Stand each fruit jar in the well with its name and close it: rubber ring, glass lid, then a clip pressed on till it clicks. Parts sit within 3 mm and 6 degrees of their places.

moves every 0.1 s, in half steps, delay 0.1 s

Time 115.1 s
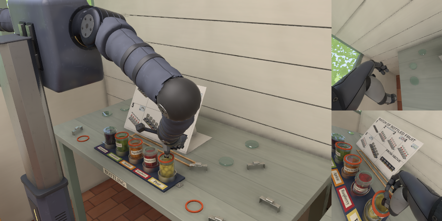C523 R496649500488597521528483594000t518536606i520553608m506545563r490543556l478542551e506557405 L391591642500600500464500407067t515494624i524413625m507413625r490460566l479461560e309526589

Rt500496500i499508499m500500506r500497503l501497503
Rt500499500m500500506r500498506l501498505
Ri499501500m500500506r500499504
Rt499501500i499500500m500499505r500500503l500500502
Rm500499504r500500502l500501503
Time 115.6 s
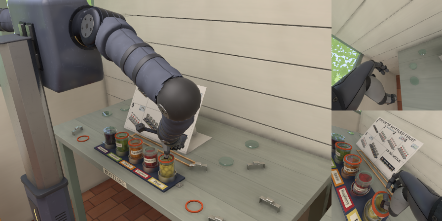C523 R496649500488597522529483594006t518532606i519562608m506544570r490540561l479539555e506557405 L391591642500600500464500407067t515494624i524413625m507413625r490460566l479461560e309526589

Rm500500502r500500502
Rm500500501r500500502
R500496500t500499500r500500502l500500501
R502474499499500498500r500500502
R507454489498500497500r500500502l500499501
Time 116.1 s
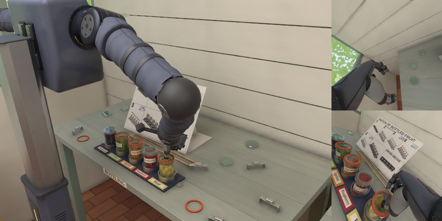C523 R496648500488597522529483594005t517532606i518562608m506543574r490540564l478540558e506557405 L391591642500600500464500407067t515494624i524413625m507413625r490460566l479461560e309526589

R519458462496500495500
R532472437495502494500e525414493
R540488424495502494500l501500501e536410507
R543500421496500495500
R542512420495500496500
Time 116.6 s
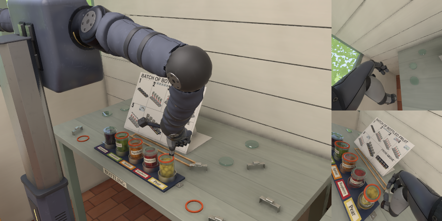C523 R502640488493598518529484595006t517531606i518562608m506543574r490540566l478539559e512538404 L391591642500600500464500407067t515494624i524413625m507413625r490460566l479461560e309526589

R543522418494500495500
R543536416495500494500
R540552421495500494500
R533568434494500492500
R522578453494500492500
